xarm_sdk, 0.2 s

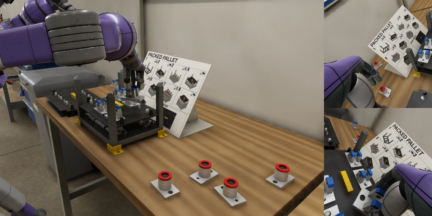R 486 -69 181, -1 -1 -100, 65 76 -1, 34, tips 14 21 124, 24 70 125, 6 70 125, -10 43 56. L 400 370 308, 0 0 -100, -96 29 0, 53, tips 15 -13 125, 24 -81 125, 7 -81 125, -10 -40 66. Base. Camera 230 -907 451, 38 85 -36, 91 -41 0
right.set_servo_cartesian([486.4, -69.2, 181.4, -179.2, 0.2, 139.6])
right.set_gripper_position(301)
right.move_thumb(14.4, 21.4, 124.1)
right.move_index(23.5, 70.4, 125.3)
right.move_middle(6.1, 70.5, 125.5)
right.move_ring(-9.9, 42.6, 55.9)
left.set_servo_cartesian([400.0, 369.7, 307.7, 180.0, -0.2, -107.2])
left.set_gripper_position(466)
left.move_thumb(14.8, -13.2, 124.5)
left.move_index(24.1, -80.7, 125.4)
left.move_middle(6.8, -81.0, 125.4)
left.move_ring(-9.8, -40.1, 65.9)
base.move(0.0, 0.0, 0.0)

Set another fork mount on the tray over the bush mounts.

right.set_servo_cartesian([467.5, -18.0, 186.4, -179.6, 0.0, 130.6])
right.set_gripper_position(165)
right.move_thumb(17.4, 52.4, 114.1)
right.move_index(21.5, 54.4, 121.3)
right.move_middle(5.6, 55.4, 120.3)
right.move_ring(-9.9, 42.6, 55.8)
left.set_servo_cartesian([399.7, 369.7, 308.0, 180.1, -0.2, -107.2])
left.set_gripper_position(465)
left.move_thumb(14.8, -12.5, 124.5)
left.move_index(24.2, -80.6, 125.4)
left.move_middle(6.8, -80.9, 125.4)
left.move_ring(-9.8, -40.1, 66.0)
base.move(0.1, 0.1, 0.0)
